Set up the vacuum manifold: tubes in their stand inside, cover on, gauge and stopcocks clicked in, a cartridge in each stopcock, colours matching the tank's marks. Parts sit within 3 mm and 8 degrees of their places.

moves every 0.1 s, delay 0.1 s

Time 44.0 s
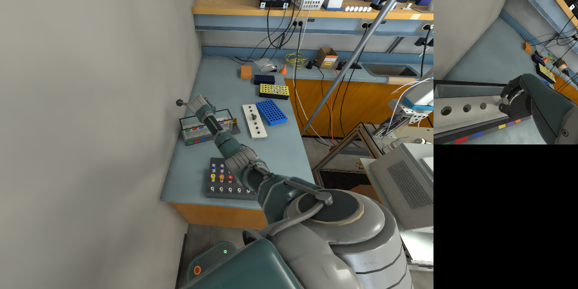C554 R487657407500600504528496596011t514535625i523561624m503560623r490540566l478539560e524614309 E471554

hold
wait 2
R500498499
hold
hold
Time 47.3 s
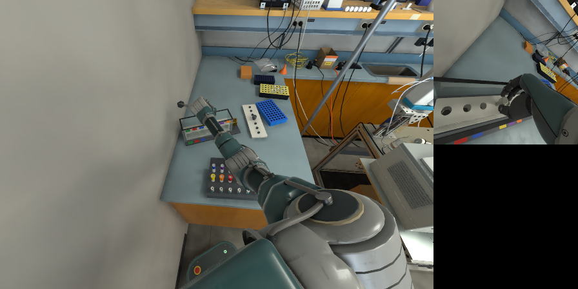C554 R488659407500600504528497596018t514531625i523565625m503564623r490540566l478539560e524614309 E471554

hold
Rm500498500
R500493498m500497500
R500482497m500496500
R505474488500499500500m501496499
R514471474500498500500t500497499m501500500
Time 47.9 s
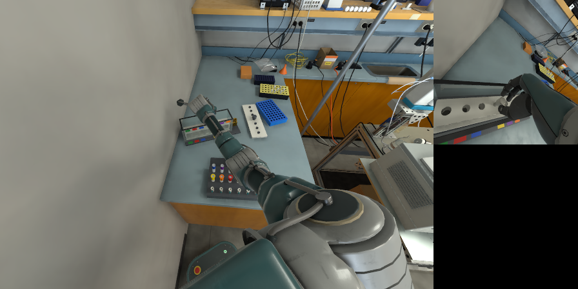C554 R488655407500600504528497596016t514531625i523565625m503561623r490540566l478539560e524614309 E471554

R522475460500497500500m502503501e532521480
R526481453500497500500i500499500m502504502e536522475
R526488451499496500500t501499500m502503502e536520472
R526491451499495499500m501502501e535518470
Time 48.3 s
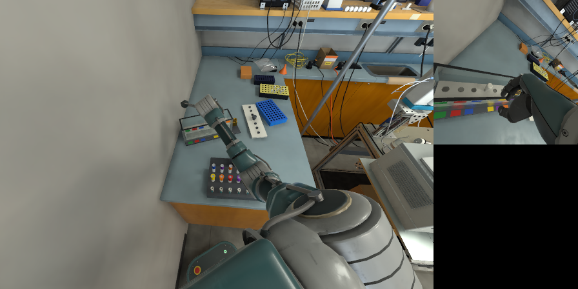C554 R497646391499600504524496597020t514529624i523565625m505563624r490540566l478539560e535622301 E471554

R527493450499495499500e536515469
R527496449499495499500i500501500e537513466
R528499449499495500500e538510464
R527501449499495500500
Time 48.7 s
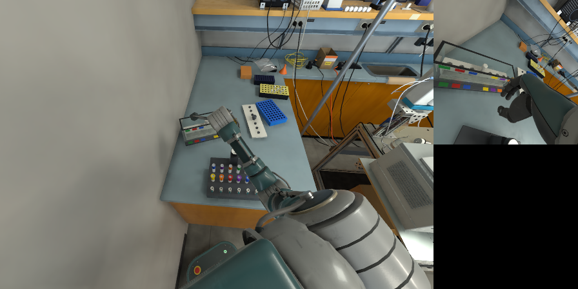C554 R509644369500600504516496599021t515528625i523565625m506564625r490540566l478539560e554630284 E471554

R527504449499495500500
R527506450500496499500
R526510451500496499500
R526514452499496499500
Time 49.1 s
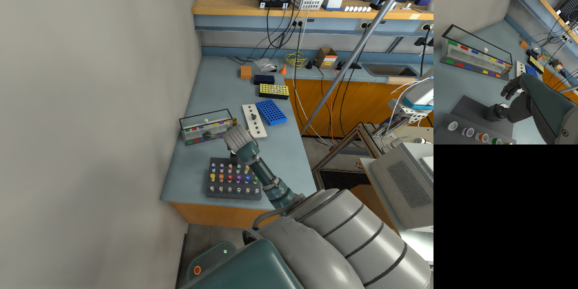C554 R518645352500600504510496599021t515528625i523565625m506564625r490540566l478539560e565631270 E471554

R522517458499497500500
R517517467500498500500e525489460
R510515478
R506511488
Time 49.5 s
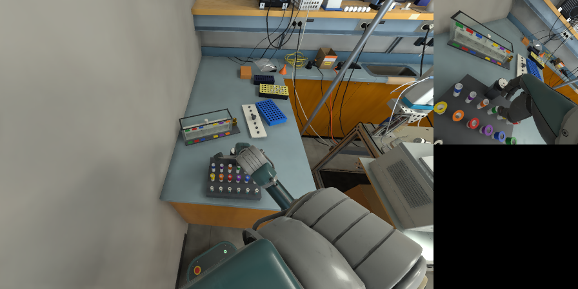C554 R526652337500600504506496600021t515528625i523565625m506564625r490540566l478539560e577628251 E471554

R502507495
R500503498
hold
hold
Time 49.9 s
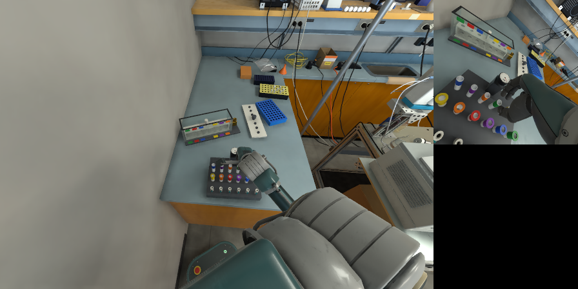C554 R528654335500600504506496600021t515528625i523565625m506564625r490540566l478539560e579627246 E471554

hold
hold
R499500499
R499501500
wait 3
R500506501500499500500t500498500i500502501m500503501
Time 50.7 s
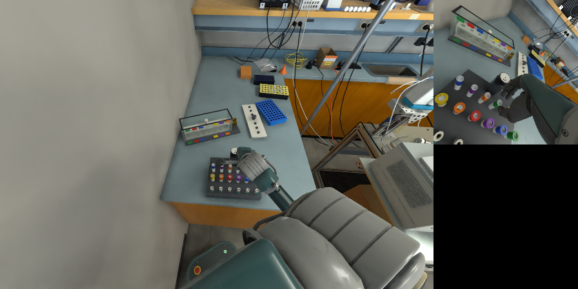C554 R528655335500600504506496600021t515528625i523565625m506564625r490540566l478539560e579627247 E471554

R500513502m500503501
R500518502500499500500m500502500
R500518500
R500513499
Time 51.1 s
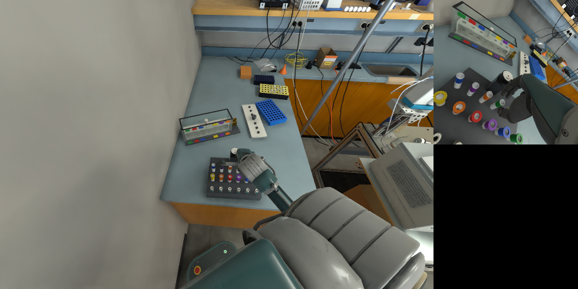C554 R528661336500600503504497600025t515527625i523567626m506567625r490540566l478539560e579627245 E471554

R499507498
R499503499
hold
hold
